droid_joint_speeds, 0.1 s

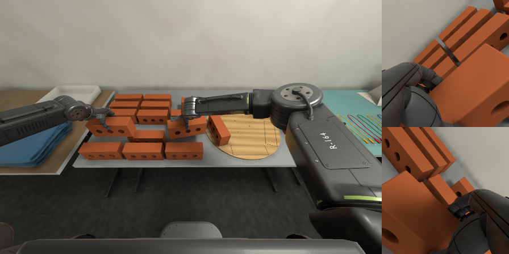R joints 92 13 -112 85 56 -55 76, 584 29 172, -1 -1 -100, 97 23 -1, 53, tips 13 7 105, 17 73 105, 3 73 105, -10 73 102, -23 73 92. L joints 102 71 -119 94 74 -38 33, 562 400 196, -1 -2 -100, -100 1 1, 54, tips 12 -8 105, 17 -74 106, 3 -75 105, -11 -75 102, -23 -74 91. Torso joints 732. Base. Head 0 49. Camera 132 3 660, 66 0 -75, 0 -100 0

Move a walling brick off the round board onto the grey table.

[-0.27, -0.24, -0.04, -0.34, -0.14, -0.18, 0.37, 0.52, 0.000, 0.000, 0.000, 0.000, 0.000, 0.000, 0.000, 0.000, 0.000, 0.000, 0.000, 0.000, 0.000, 0.000, 0.000, -0.51, -0.20, 0.10, -0.83, 0.79, 0.43, -0.97, 0.52, 0.000, 0.000, 0.000, 0.000, 0.000, 0.000, 0.000, 0.000, 0.000, 0.000, 0.000, 0.000, 0.000, 0.000, 0.000, 0.000, 0.000, 0.000, 0.00, 0.00, 0.00]
